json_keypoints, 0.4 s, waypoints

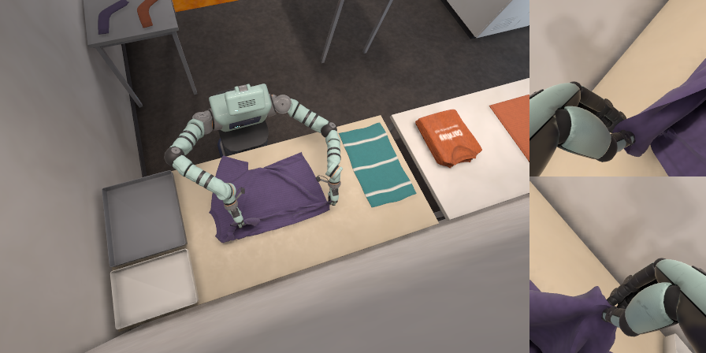R 702 -181 164, 17 1 -98, 98 8 18, 0, tips 14 37 103, 18 49 105, 4 45 104. L 723 323 78, 9 0 -100, -99 6 -9, 0, tips 16 -36 103, 19 -48 106, 7 -45 105. Base. Camera 937 -164 1430, -32 13 -94, 30 95 3
{"right": {"points": [681.5, -183.0, 281.7, 692.7, -182.1, 161.8, 712.3, -180.4, 165.4], "thumb": [14.2, 37.1, 103.0], "index": [17.9, 49.1, 105.4], "middle": [4.3, 45.4, 103.8]}, "left": {"points": [712.8, 323.8, 197.2, 713.1, 323.9, 76.7, 733.0, 322.7, 78.5], "thumb": [15.7, -36.0, 102.7], "index": [19.0, -47.8, 105.5], "middle": [7.3, -44.6, 104.6]}, "base": [0.0, 0.0, 0.000]}

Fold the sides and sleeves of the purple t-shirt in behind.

{"right": {"points": [747.2, -190.6, 294.3, 774.9, -187.3, 177.2, 793.8, -185.2, 183.4], "thumb": [17.9, 65.1, 85.3], "index": [16.2, 25.1, 93.2], "middle": [4.3, 37.2, 99.4]}, "left": {"points": [738.3, 324.3, 204.1, 744.9, 324.3, 83.8, 764.7, 323.1, 86.6], "thumb": [17.3, -64.1, 86.0], "index": [15.7, -24.5, 93.1], "middle": [4.5, -34.0, 98.5]}}
